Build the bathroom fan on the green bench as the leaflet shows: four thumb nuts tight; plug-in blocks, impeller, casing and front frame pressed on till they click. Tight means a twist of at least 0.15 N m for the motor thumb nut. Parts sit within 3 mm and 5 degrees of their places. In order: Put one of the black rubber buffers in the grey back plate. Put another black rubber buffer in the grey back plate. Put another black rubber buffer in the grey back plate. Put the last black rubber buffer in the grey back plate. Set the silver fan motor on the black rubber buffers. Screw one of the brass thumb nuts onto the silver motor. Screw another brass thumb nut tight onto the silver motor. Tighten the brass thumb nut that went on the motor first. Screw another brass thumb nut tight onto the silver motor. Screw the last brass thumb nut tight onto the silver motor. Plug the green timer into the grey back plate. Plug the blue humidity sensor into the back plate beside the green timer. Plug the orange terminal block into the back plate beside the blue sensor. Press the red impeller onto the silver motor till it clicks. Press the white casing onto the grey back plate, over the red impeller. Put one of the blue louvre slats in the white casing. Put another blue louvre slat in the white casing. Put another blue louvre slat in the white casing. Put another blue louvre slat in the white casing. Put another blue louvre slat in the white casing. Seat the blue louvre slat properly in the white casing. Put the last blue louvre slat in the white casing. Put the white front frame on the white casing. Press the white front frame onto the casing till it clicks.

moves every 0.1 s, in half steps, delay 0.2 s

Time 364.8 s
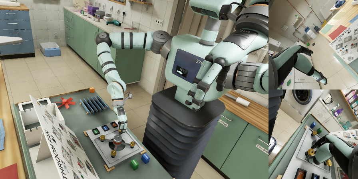C530 R500650411499600500535500406015t513520604i514559605m506537555e465565487 L533534316500600499576501565081t513510603i518411604m503410605e616525329

R498496499501464503500m500500502e499522506
R504498502502442501500m500500502
R502496505501416498500
R505496504500404496500
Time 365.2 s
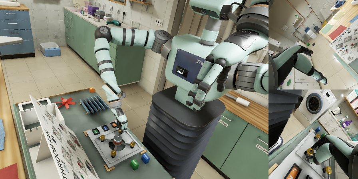C530 R500650411498600500562501421015t513520604i513559605m505536561e465558479 L533534316500600499576501565081t513510603i518411604m503410605e616525329

R504496502499402497500e512534444
R503498499500402500500
R503498499502404501500
R502496501502414501500
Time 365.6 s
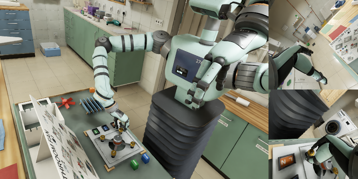C530 R500650411500600500595500469015t513520604i512559605m505536562e466570476 L533534316500600499576501565081t513510603i518411604m503410605e616525329

R502496501501430503500e519500441
R501498503501458503500
hold
hold
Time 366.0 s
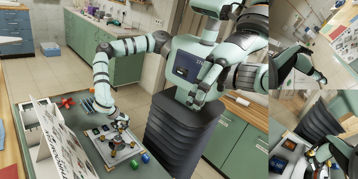C530 R500650411501600500592500540015t513520604i512559605m505536562e470573462 L533534315500600499576501565081t513510603i518411604m503410605e616525329

hold
Rt500501500i500499500
R502498501500504500500t500504500i500496500
R502498501500514500500
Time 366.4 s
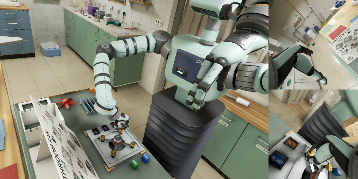C530 R500650411500600500589500546015t513520604i512559605m505536562e471572461 L533534316500600499576501565081t513510603i518411604m503410605e616525329

R500498500500526500500t500504500i500496500
R499498502499550502500t500499500i500496500e487496534
R499496502499576502500t501510497i502490497
R499496502498588499500t503526490i505475489m500500498
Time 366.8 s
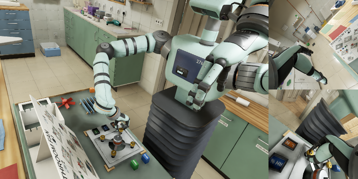C530 R500650411500600500593500536010t513523604i512556605m505536562e470573462 L533534316500600499576501565081t513510603i518411604m503410605e616525329

R497498501498588499500t505538480i507464478m500500497e485488559
R497496501498582499500t506537479i508464477
R497496501498576499500t506537479i508463477m500500497
R497496501498568499500
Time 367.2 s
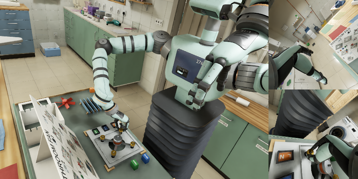C530 R500650410499600501597501476005t512527603i513553604m505536560e467570475 L533534316500600499576501565081t513510603i518411604m503410605e616525329

R497496501500560500500m500500497
R497496501499550502500t507534481i506465479e498452490
R496498500499540502500t507532483i506467481m500500497
R495498502499536502500t507530485i505469483e502454475
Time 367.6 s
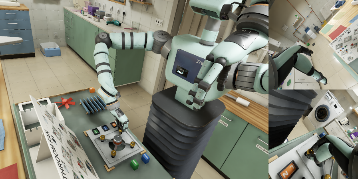C530 R500650411500600501576501435005t511528603i514553605m505536557e465565482 L533534316500600499576501565081t513510603i518411604m503410605e616525329

R500496504500540500500t506529486i505470484
R502498505499546497500t504528486i505470485m500501499
R498498505498554499500t505528487i505471486m500501499
R496496505499558502500t505527488i505473487m500501499
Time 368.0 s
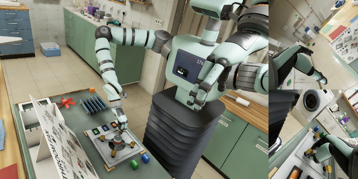C530 R500650410499600501553501415005t513527603i514553605m505536554e465558480 L533534316500600499576501565081t513510603i518411604m503410605e616525329

R498498505498560504500t505525488i505473487m500501499
R498498504498560504500t503523490i505474488
R498498504499560502500t502522490
R498498505499560502500
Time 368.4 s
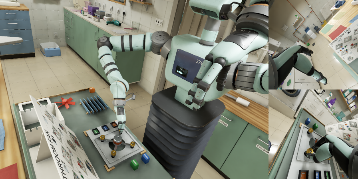C530 R500650411500600501515501401005t514528603i513554605m505537553e467576494 L533534316500600499576501565081t513510603i518411604m503410605e616525329

R499498506499560502500t500523490
R500498504499562502500i506473487e518550484
R500498504500568500500t500525489i506472486
R503498503500574500500t500526488i506472486
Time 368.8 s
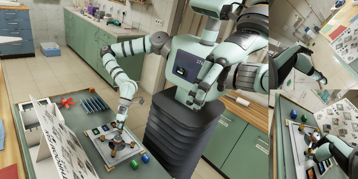C530 R500650411500600500465500407006t516527603i513554605m505538553e470588496 L533534316500600499576501565081t513510603i518411604m503410605e616525329

R503498503499580502500i506471486
R503496503499586502500t500527487i506471485e557582451
R502496501501568503500
R502498501501532503500
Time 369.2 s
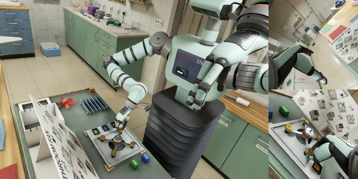C530 R500650411501600500420501439006t516527604i513553605m505538553e478602489 L533534316500600499576501565081t513510603i518411604m503410605e616525329

hold
hold
Rt501527487i505472486
hold
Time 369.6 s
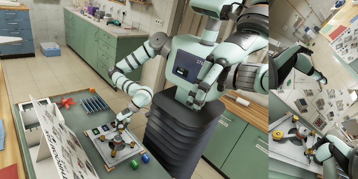C530 R500650411500600500406500467006t514527604i513553605m505538553e485611484 L533534316500600499576501565081t513510603i518411604m503410605e616525329

R501496503500496500500t500514495i502485495
R500498500500488500500t501500500i499500500
R500498500500466500500t500499500i499501500
R501498503500432500500t501499500i500501500
